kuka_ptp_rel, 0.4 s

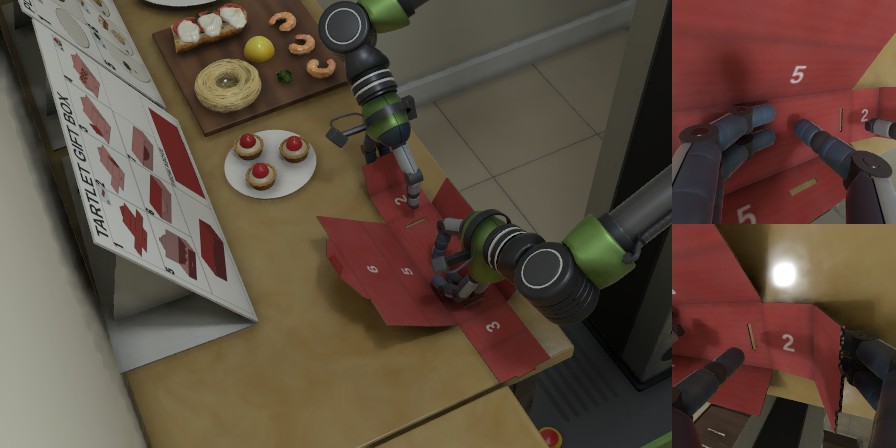R joints 5 -13 80 60 -83 67, 330 -104 29, 0 34 -94, 1 -94 -34, 66, tips 0 -42 141, 12 41 142, -12 41 143. L joints -1 -14 73 76 -76 46, 342 44 25, 22 -50 -84, -13 -86 48, 15, tips 0 17 145, 12 -16 147, -12 -14 146. Torso joints 816. Base. Camera 723 640 1014, -23 -58 -78, -90 44 -7

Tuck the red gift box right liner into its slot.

R: PTP_REL {A1 -2.43, A2 -1.58, A3 5.22, A4 0.82, A5 0.00, A6 4.28}
R: GRIP(65.9)
L: GRIP(38.4)
